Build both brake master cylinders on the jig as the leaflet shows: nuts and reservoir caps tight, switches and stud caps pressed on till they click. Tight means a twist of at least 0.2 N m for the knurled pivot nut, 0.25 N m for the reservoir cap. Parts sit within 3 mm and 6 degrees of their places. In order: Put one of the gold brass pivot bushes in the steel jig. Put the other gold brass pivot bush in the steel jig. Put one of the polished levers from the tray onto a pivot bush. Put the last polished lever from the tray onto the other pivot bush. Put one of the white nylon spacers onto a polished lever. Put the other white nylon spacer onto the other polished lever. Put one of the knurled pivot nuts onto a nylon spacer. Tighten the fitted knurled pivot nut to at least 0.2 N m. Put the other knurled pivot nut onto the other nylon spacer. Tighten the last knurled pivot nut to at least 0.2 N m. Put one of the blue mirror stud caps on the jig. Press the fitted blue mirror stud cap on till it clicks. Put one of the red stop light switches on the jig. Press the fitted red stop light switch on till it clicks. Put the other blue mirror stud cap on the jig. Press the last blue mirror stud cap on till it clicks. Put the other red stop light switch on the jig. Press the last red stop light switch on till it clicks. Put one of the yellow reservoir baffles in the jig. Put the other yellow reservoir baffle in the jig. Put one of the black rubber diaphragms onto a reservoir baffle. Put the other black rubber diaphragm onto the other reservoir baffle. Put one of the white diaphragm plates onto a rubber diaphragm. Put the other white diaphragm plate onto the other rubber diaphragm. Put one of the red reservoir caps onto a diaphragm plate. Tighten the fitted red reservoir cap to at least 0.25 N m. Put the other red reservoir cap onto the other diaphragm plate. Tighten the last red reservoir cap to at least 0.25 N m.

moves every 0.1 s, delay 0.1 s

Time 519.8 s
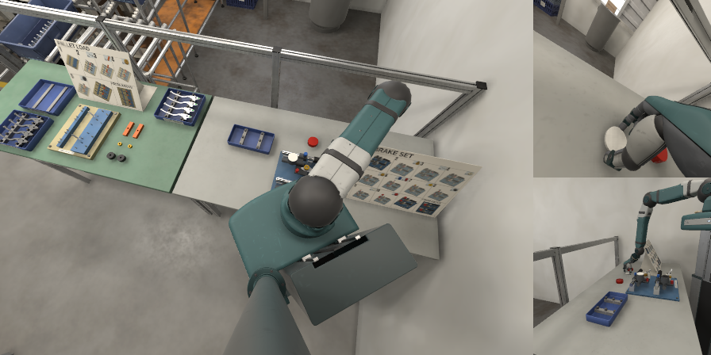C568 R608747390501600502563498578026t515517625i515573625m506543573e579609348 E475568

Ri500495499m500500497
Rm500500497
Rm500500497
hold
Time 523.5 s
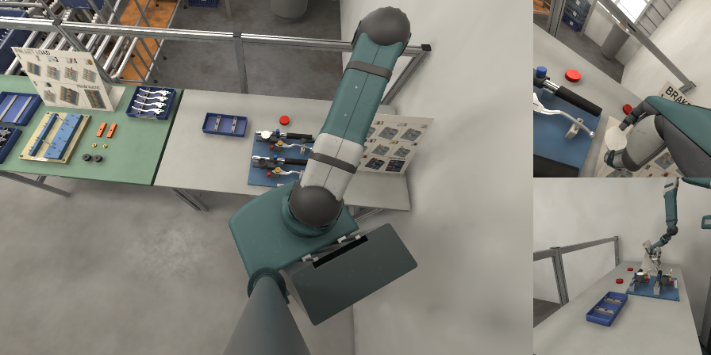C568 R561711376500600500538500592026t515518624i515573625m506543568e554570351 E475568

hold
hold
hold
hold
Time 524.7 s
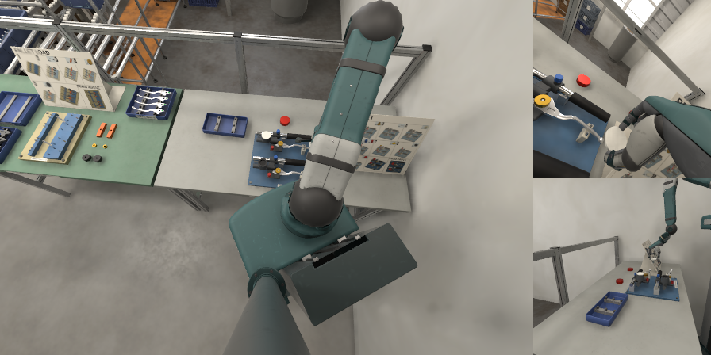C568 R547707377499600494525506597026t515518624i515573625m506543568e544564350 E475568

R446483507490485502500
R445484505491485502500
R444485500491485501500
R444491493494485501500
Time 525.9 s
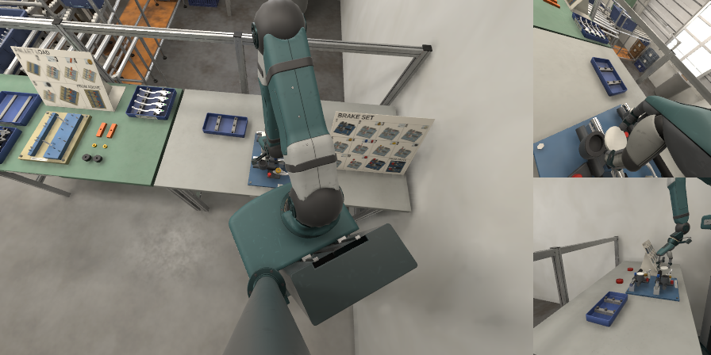C568 R497710360501600497469504595026t515518624i515573625m506543568e503572353 E475568

R497514495
R499511499
R499507499
hold
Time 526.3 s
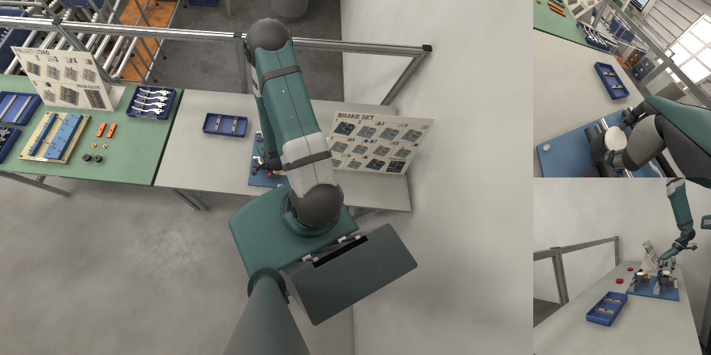C568 R496715358499600501468498595026t515518624i515573625m506543568e500579356 E475568

hold
hold
R500501501
R499502501501500500500
R499503501
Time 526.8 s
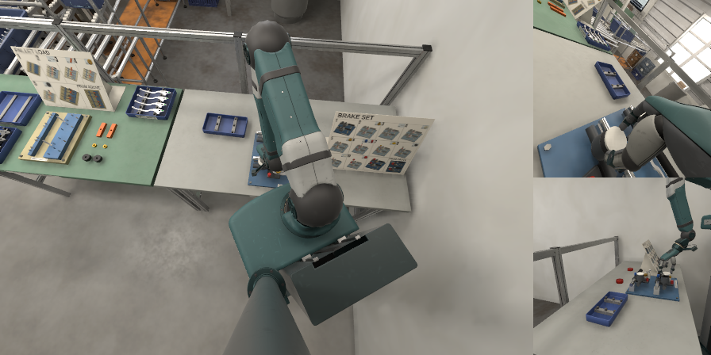C568 R495716358499600502468498595026t515518624i515573625m506543568e500580356 E475568

R499505501
R500505500
R500504500
R500504500500500500500
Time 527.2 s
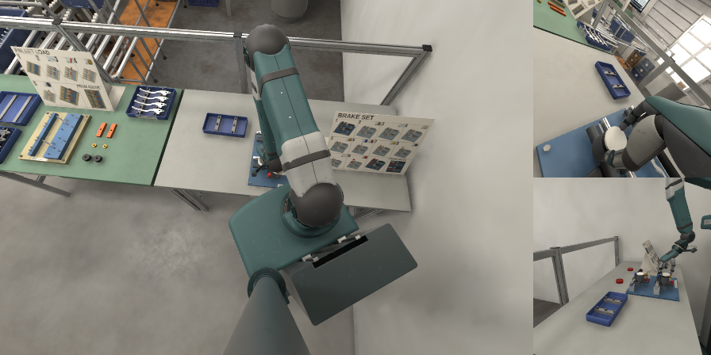C568 R495718358499600502467498594026t515518624i515573625m506543568e500582357 E475568

R500504500
R500504500
R500503500
R500502500t502505500m500501499
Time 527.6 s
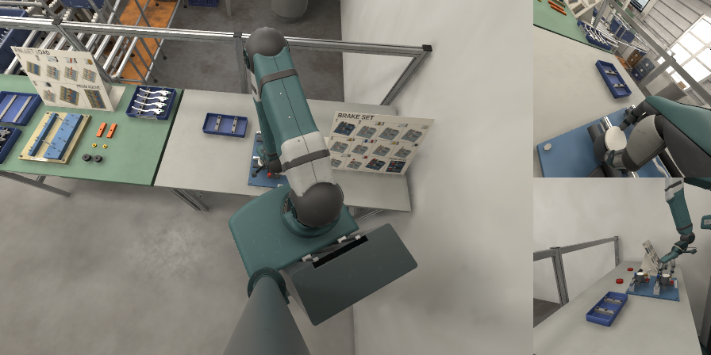C568 R495719358499600502467498594026t515518624i515573625m506543568e499584357 E475568

hold
hold
Rt500504500i500496500
Rt500501500i500499500
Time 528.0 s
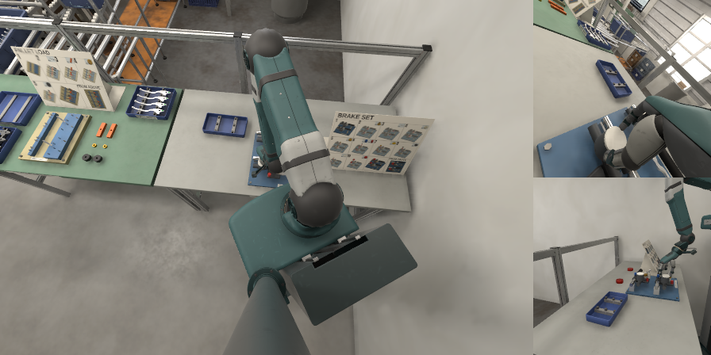C568 R495720358499600502467498594026t516517625i515573625m506544567e499584358 E475568

Rt499499500i500501500
Rt499497500i500503500
Rt500495500i500505500
Rt500494500i500508500m500499503
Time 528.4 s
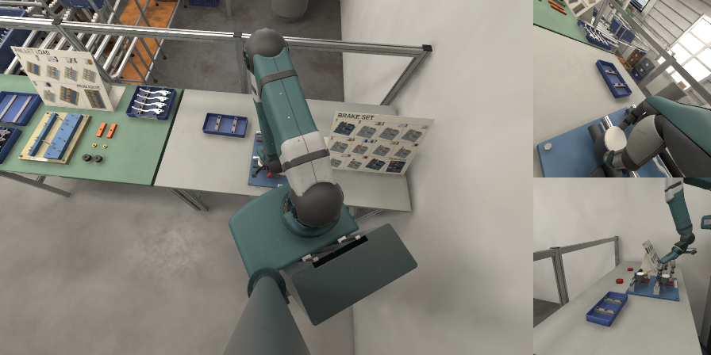C568 R495720358499600502467498594032t515514625i515577625m506544567e499584358 E475568

Rt500497500i501506500m500499505
Rm500500505
R500499500m500500504
R500489501
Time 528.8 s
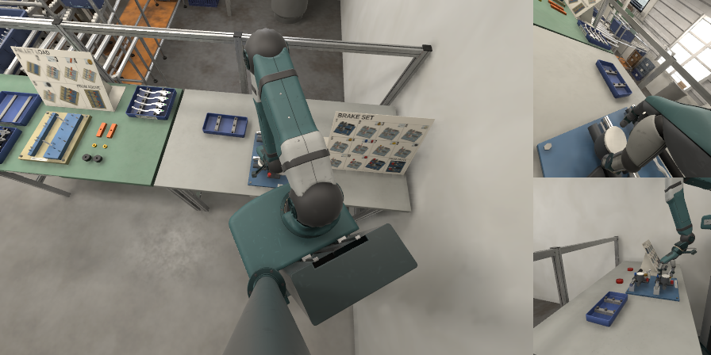C568 R495719358499600502467498594036t515511625i515582625m506543573e499584357 E475568

R502480504499501500500t500494500i500506500
R509479519495505498500t500493500i500508500
R518484534492509498500
R523487544491510498500
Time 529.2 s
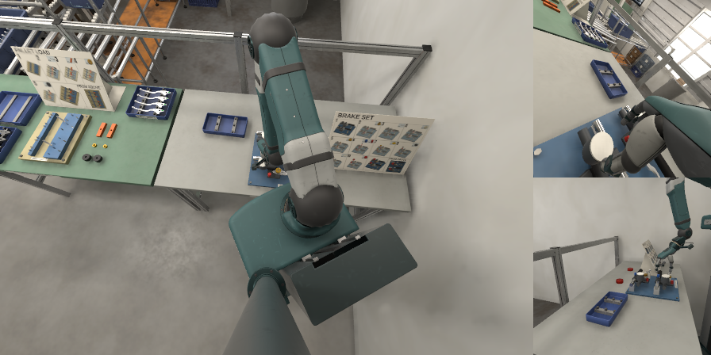C568 R500711368501600495476505597046t515505625i515589625m506543574e506571354 E475568

R524489547492509498500
R522489548493508498500
R521491548494508499500
R519496548495507499500
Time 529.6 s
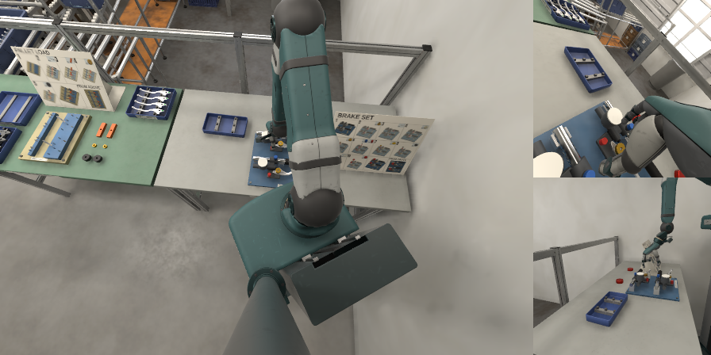C568 R508708388501599484488516598047t515504625i515590625m506543574e516564352 E475568

R517501548497505499500
R515507548501504500500
R514512547504504500500
R515515546506504500500
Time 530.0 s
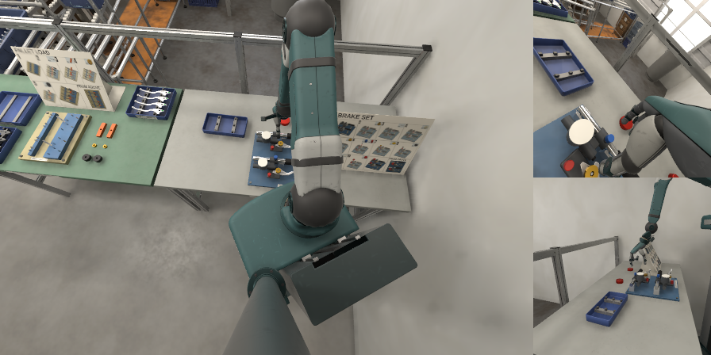C568 R513710405501599484494516599047t515504625i515590625m506543574e521571356 E475568

R517516545507504500500
R520516544507504500500
R523515542507504500500
R524518540507505500500
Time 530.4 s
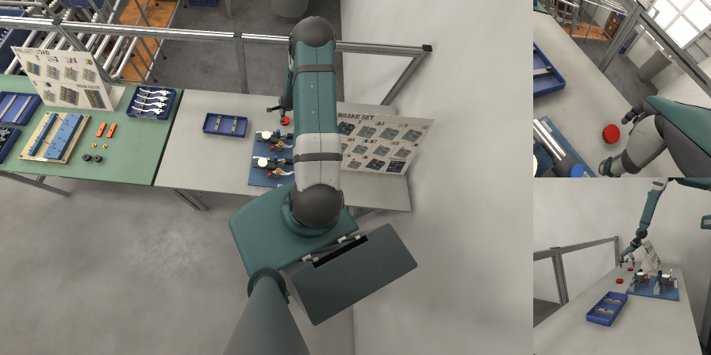C568 R521717424500600493500507600047t515504625i515590625m506543574e526583362 E475568

R524523536506505500500
R519528527505503500500
R512529516504502500500
R505526507
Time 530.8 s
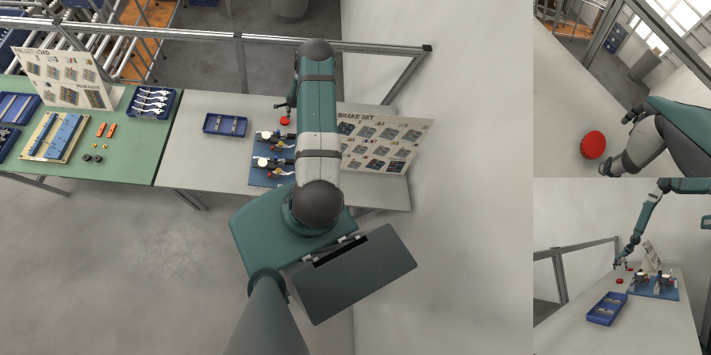C568 R529728437500600498505502600047t515504625i515590625m506543574e530598365 E475568

R502520501
R501513499
R501507500
R500504500
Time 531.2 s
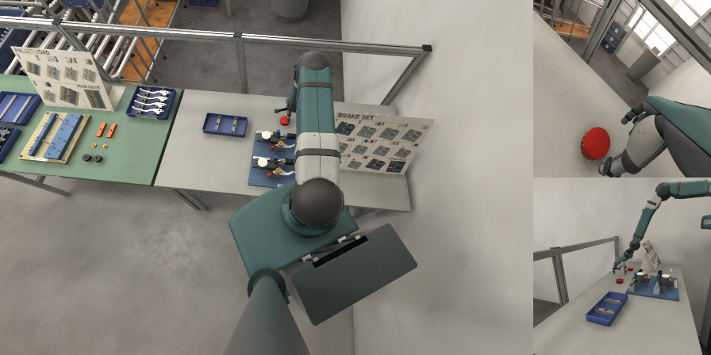C568 R530734437500600500505501600047t515504625i515590625m506543574e530604366 E475568

R500502499
hold
R500500499
hold
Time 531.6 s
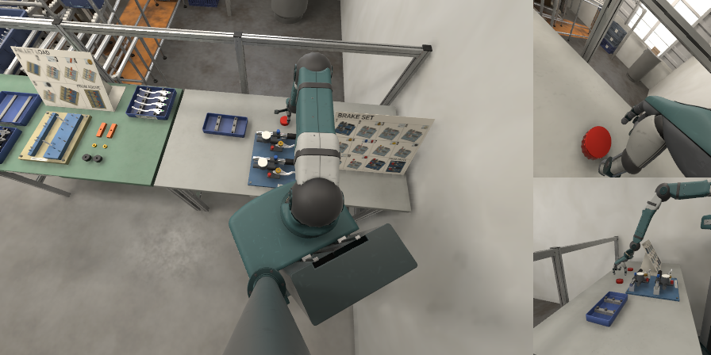C568 R530734437500600500505500600047t515504625i515590625m506543574e530604366 E475568

hold
hold
R493510499500498500500
R487519499500497500500
R489523499
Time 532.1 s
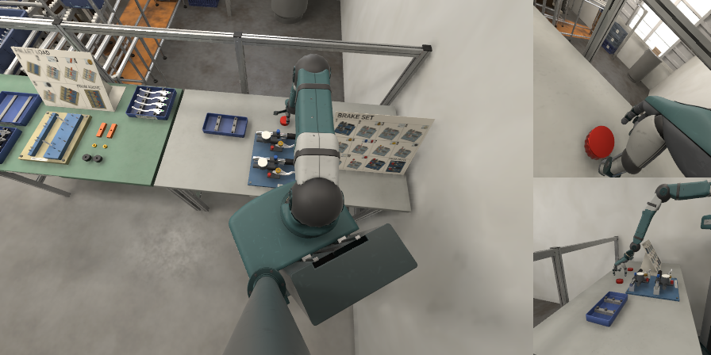C568 R526739437500600500503500600047t515504625i515590625m506543574e529608367 E475568

R496521500
R500516499501500500500
R501511500
R500507500
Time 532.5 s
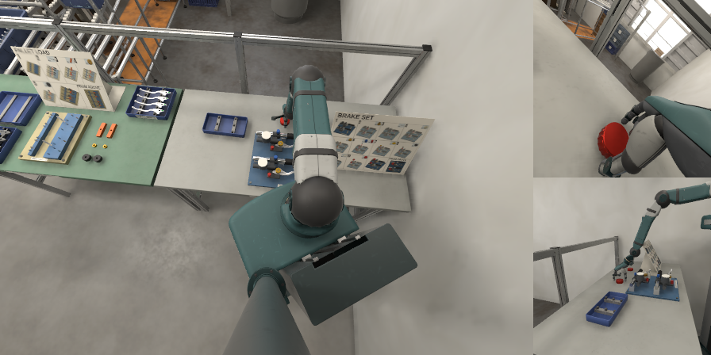C568 R526746437500600500502500600047t515504625i515590625m506543574e528615367 E475568

R499505500
hold
hold
Rt500503500i500495500
hold
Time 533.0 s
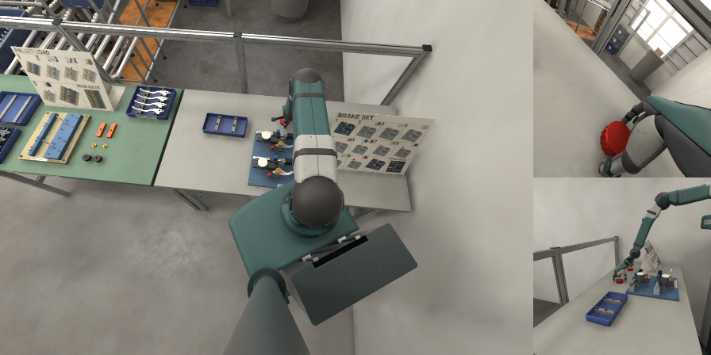C568 R526747437500600500502500600047t515504625i515590625m506543574e528616366 E475568

Ri500495500
Rt500503500i500495500
Ri500495500
Rt500503500i500495500
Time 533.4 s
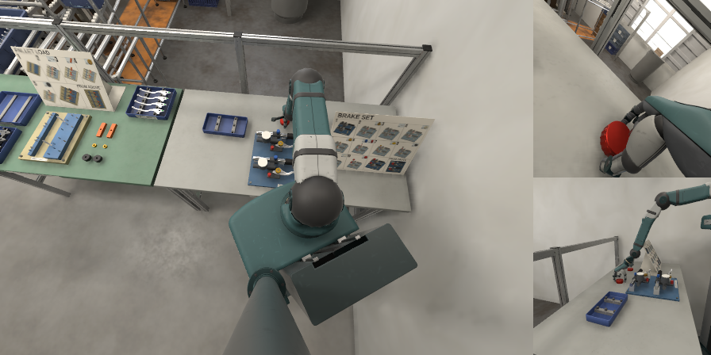C568 R526747437500600500502500600040t515508625i515583625m506543574e528616366 E475568

Rt500503500i500495500
Ri500495500
Rt500503500i500495500
Rt500499500i500499500
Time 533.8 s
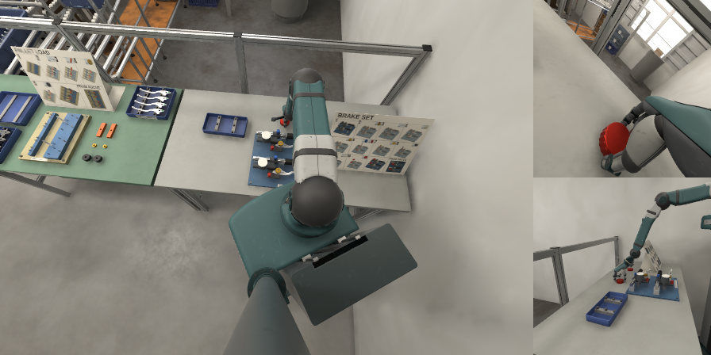C568 R526747437500600500502500600035t515510625i515577626m506543574e528616366 E475568

Rt500504499i500496499
Rt500510499i500491499m500500497
Rt501514499i501487498
Rm500500497
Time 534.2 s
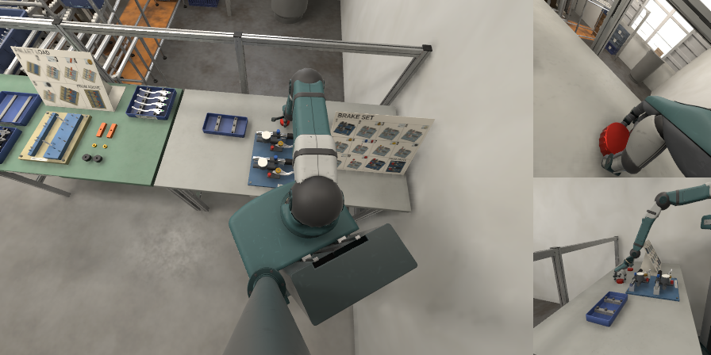C568 R526747437500600500502500600033t515512624i515576625m506543571e528616366 E475568

Rt501514499i502486498m500500497
Rm500500497
Rm500500497
R500498500m500500497
R500488499
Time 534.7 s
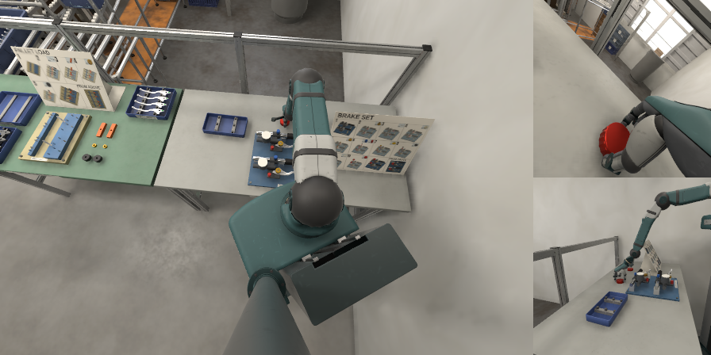C568 R526746437500600500502500600033t515512625i516576625m506544567e528616366 E475568

R499475498m500500497
R496461493499499500500
R492454486
R487454478499498500500m500501498
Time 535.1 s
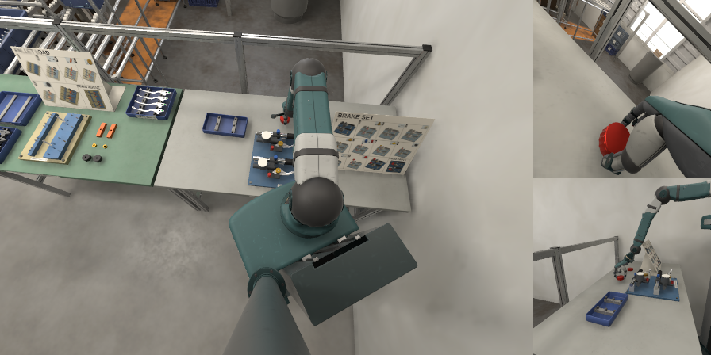C568 R525734434500600500502500600033t515512625i516576625m506544564e527600366 E475568

R483458470499496500500
R479462465500495500500
R476463463500495500500
R474465462500495500500
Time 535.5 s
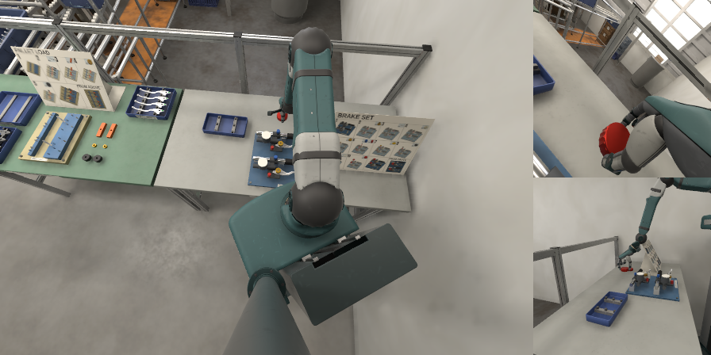C568 R518717422500600501496499600033t515512625i516576625m506545563e523580360 E475568

R473468461500494500500
R470478458499493500500
R470489457497492500500
R474503463497493500500
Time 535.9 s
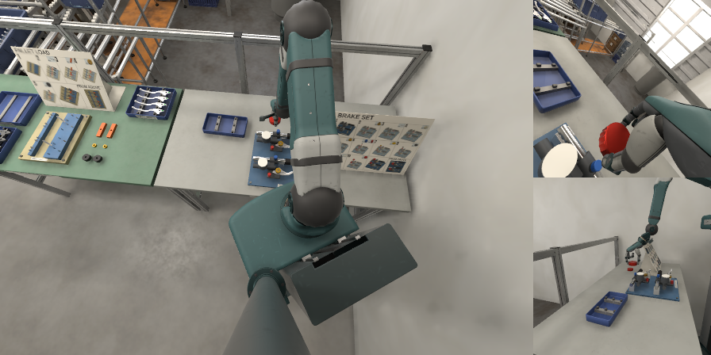C568 R507705405500600501487499599033t515512625i516576625m506545563e516567354 E475568

R479514472498495500500
R487520484500497500500
R494519494
R498514499
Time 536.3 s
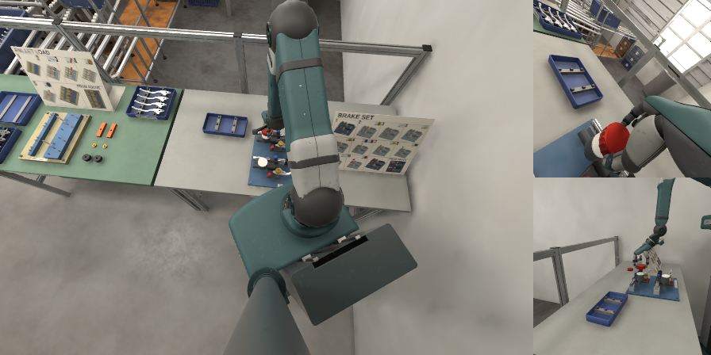C568 R500711395500600500481500598033t515512625i516576625m506545563e511572355 E475568

R499508500500500500500
R500503500
hold
hold
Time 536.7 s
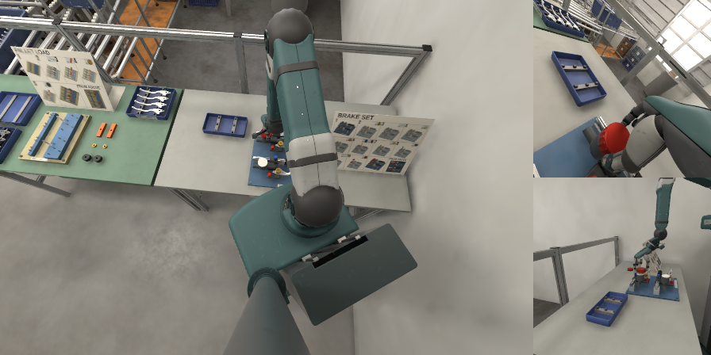C568 R500714395500600500480500598033t515512625i516576625m506545563e511574356 E475568

R500500500
R499501502
R498503504
R498504503
R499505501501500500500
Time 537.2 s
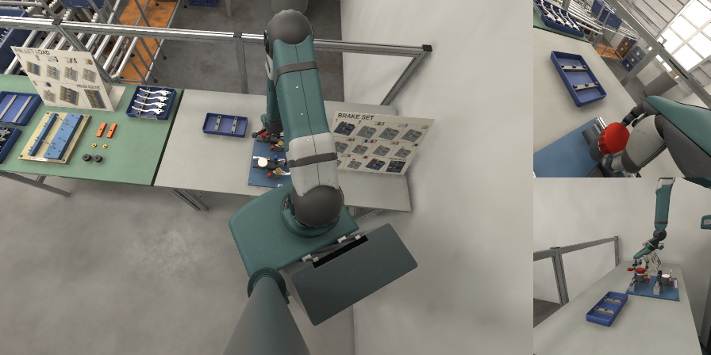C568 R499715396500600500480500598033t515512625i516576625m506545563e511575357 E475568

R500505500
R501504500
R500504500
R500504500
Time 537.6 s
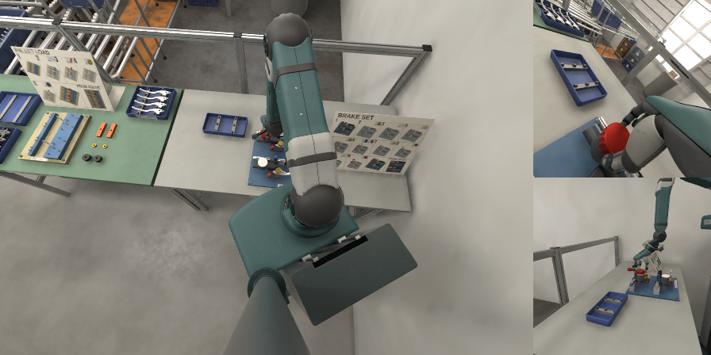C568 R499717396500600501480499598033t515512625i516576625m506545563e511577358 E475568

R500504500
R500505500
R500506500
R500506500
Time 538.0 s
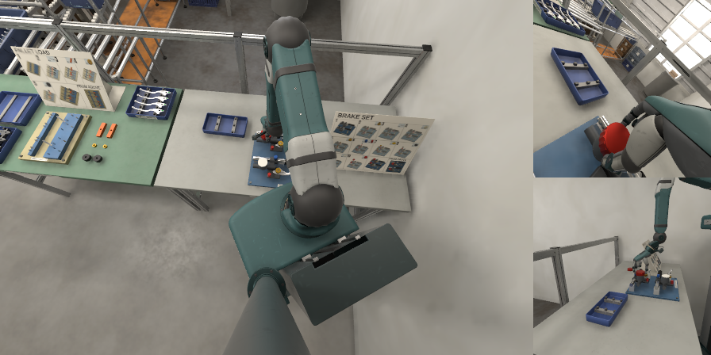C568 R499720396500600500480500598033t515512625i516576625m506545563e510579359 E475568

hold
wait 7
Rt501512499i501488498m500500501
R500501500t500499500i500501500m500500502
Rt500495500i501505500m500500503
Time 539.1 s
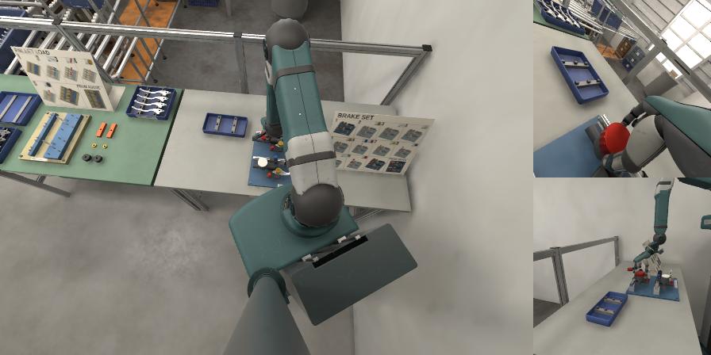C568 R499720396500600501480499598034t515511625i515576625m506544564e510580359 E475568

Rt494496500i506504500
R500500500t486500500i514500500m500500502
Rt480506500i519494500m500500502
Rt482509499i516492500
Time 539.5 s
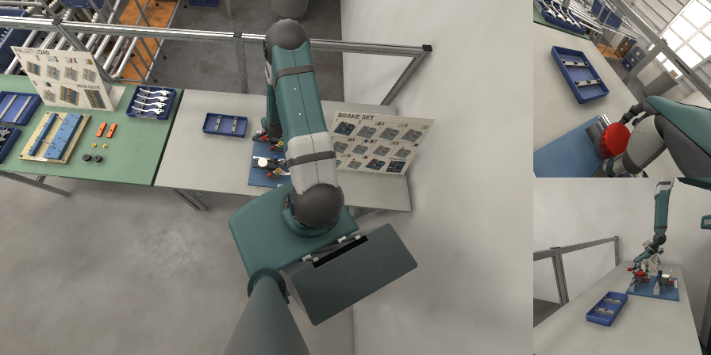C568 R499720396500600501480499598037t501509625i529578626m506544566e510580359 E475568

Rt492510500i508491500m500500502
Rt502513501i498488499
Rt509516501i492485497
Rt513513502i492487497
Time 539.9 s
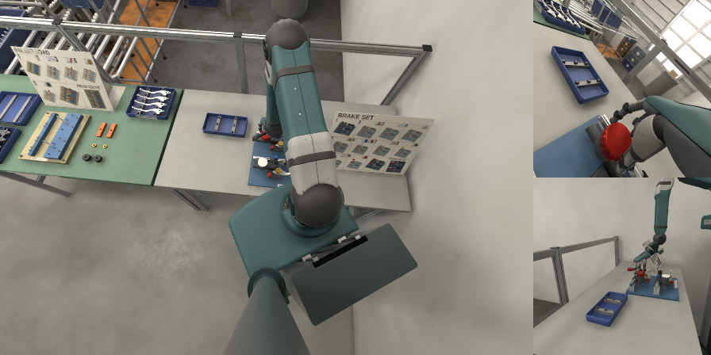C568 R499720396500600500480500598025t493517624i537569626m506544568e510580359 E475568

hold
Rt513511501i492488497m500500501
Ri491488497
Rt513512500i491489497
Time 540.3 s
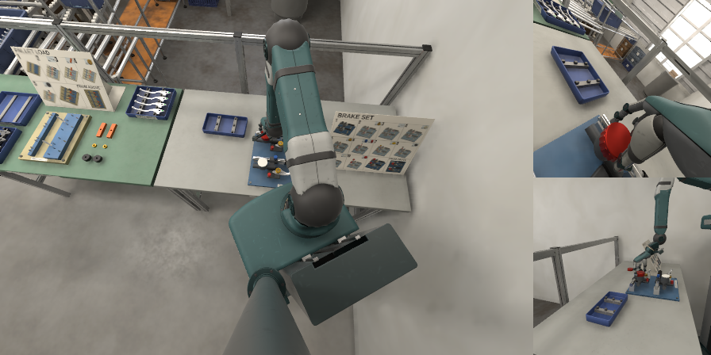C568 R499720396500600501480499598025t497517625i535569626m506544569e510580359 E475568

Rt513512500i491489497
Rt513512500i492488497
Rt512513499i492488496
Rt511514499
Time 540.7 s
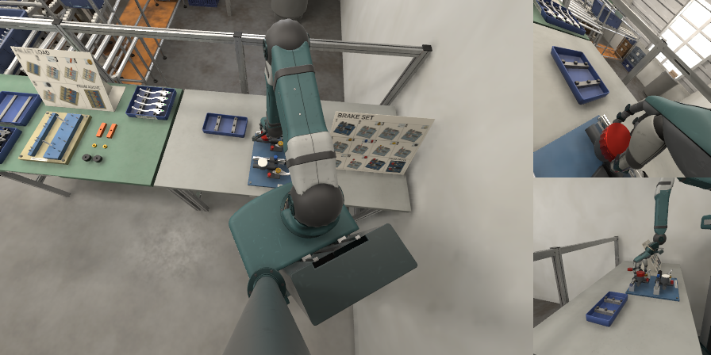C568 R499720396500600501480499598030t502514625i528572626m506544569e510580359 E475568

Rt502500500i498501500
Rt500498500i501503500
Rt499497500i502504500
Rt497498500i503502500
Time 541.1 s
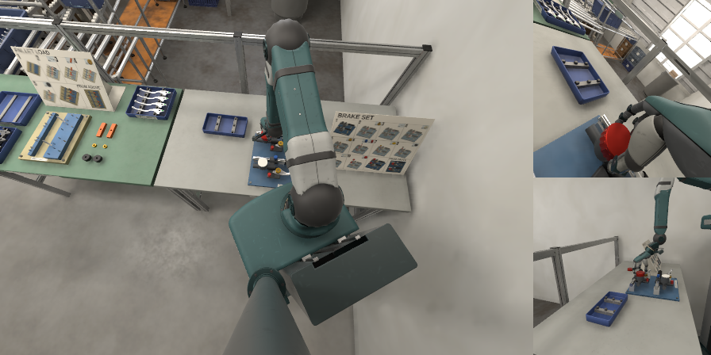C568 R499720396500600501480499598034t504511625i526576626m506544569e510580359 E475568

Rt493501500i506499500
Rt490504500i509496500
Rt490506499i509494500
Rt495507499i505494500
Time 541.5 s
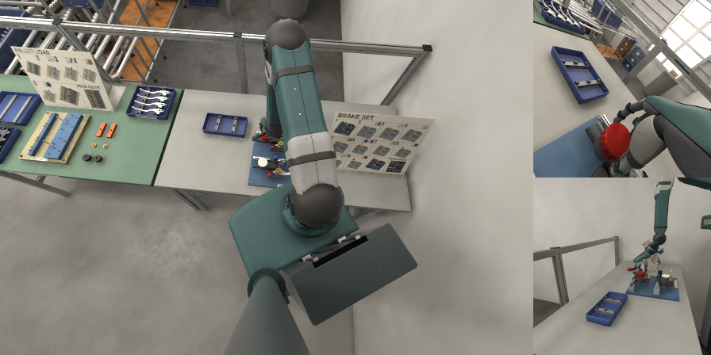C568 R499720396500600501480499598032t494512624i536574626m506544569e510580359 E475568

Rt502511501i499491499
Rt508514502i493487498
Rt510516501i491485497
Rt512512502i492488498
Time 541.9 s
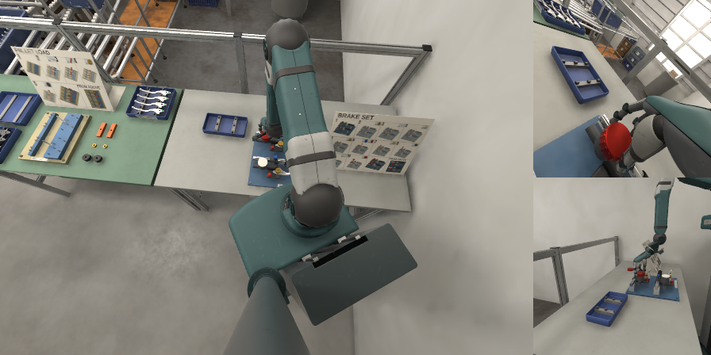C568 R499720396500600500480500598023t493518624i536568626m506544569e510580359 E475568

hold
Rt512511501i493488497
hold
Rt511512501
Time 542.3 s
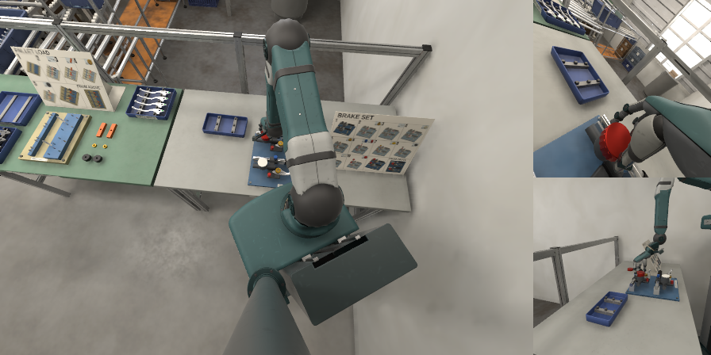C568 R499720396500600501480499598025t496517625i534569626m506544569e510580359 E475568

hold
Ri494489497
Ri493489497
hold
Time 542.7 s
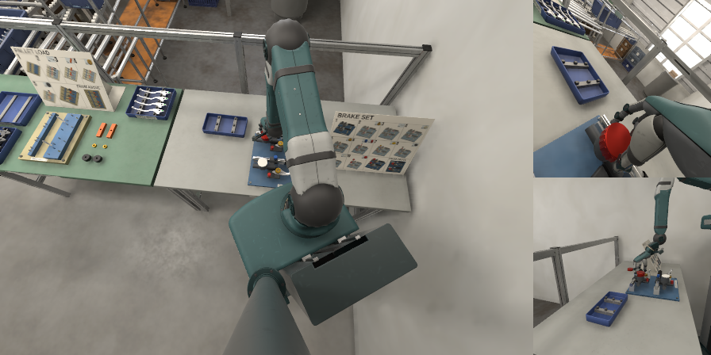C568 R499720396500600501480499598026t497516625i533569626m506544569e510580359 E475568

Rt506513500i496490498
Rt500505500i501497499
Rt497498500i504503500
Rt498497500i501505500
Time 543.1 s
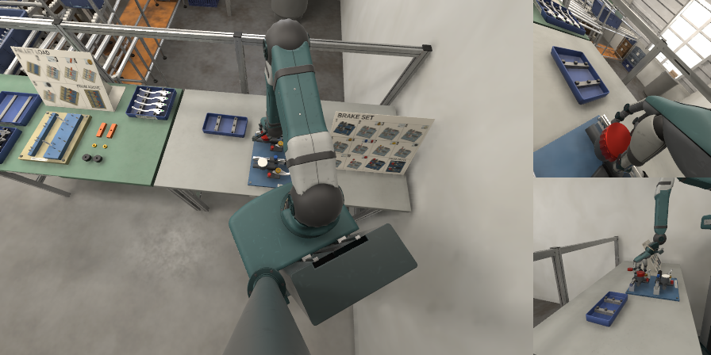C568 R499720396500600501480499598026t496516625i534570626m506544569e510580359 E475568

Rt505495500i495507500
Rt513494500i487507500
Rt518494500i484506500
Rt499500500i501500500
